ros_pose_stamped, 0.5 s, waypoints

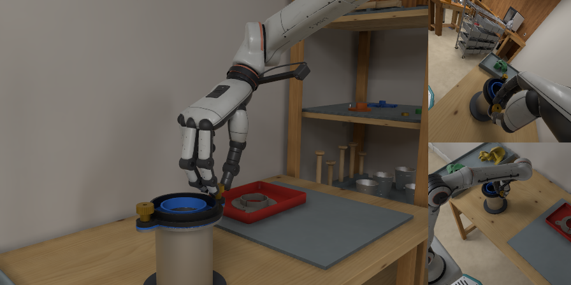R 602 70 187, -1 3 -100, 0 100 3, 19, tips 21 45 176, 34 85 178, 9 86 178, -14 58 85, -30 57 77. Base. Camera 27 574 404, 74 -64 -18, -65 -76 0
pose: {position: {x: 0.6023, y: 0.0704, z: 0.1871}, orientation: {x: 0.002, y: -1.000, z: -0.016, w: 0.007}}
gripper: {position: 0.0189}
thumb: {thumb_x: 0.0210, thumb_y: 0.0454, thumb_z: 0.1762}
index: {index_x: 0.0338, index_y: 0.0851, index_z: 0.1781}
middle: {middle_x: 0.0094, middle_y: 0.0861, middle_z: 0.1775}
ring: {ring_x: -0.0136, ring_y: 0.0579, ring_z: 0.0851}
little: {little_x: -0.0300, little_y: 0.0575, little_z: 0.0767}
base: {forward: 0.0000, left: 0.0000, turn_left: 0.000}

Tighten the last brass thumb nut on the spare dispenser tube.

pose: {position: {x: 0.6014, y: 0.0712, z: 0.1882}, orientation: {x: -0.416, y: -0.909, z: -0.017, w: -0.007}}
gripper: {position: 0.0009}
thumb: {thumb_x: 0.0221, thumb_y: 0.0551, thumb_z: 0.1737}
index: {index_x: 0.0326, index_y: 0.0789, index_z: 0.1764}
middle: {middle_x: 0.0091, middle_y: 0.0815, middle_z: 0.1758}
ring: {ring_x: -0.0144, ring_y: 0.0599, ring_z: 0.0797}
little: {little_x: -0.0301, little_y: 0.0587, little_z: 0.0731}
base: {forward: 0.0001, left: -0.0001, turn_left: 0.000}
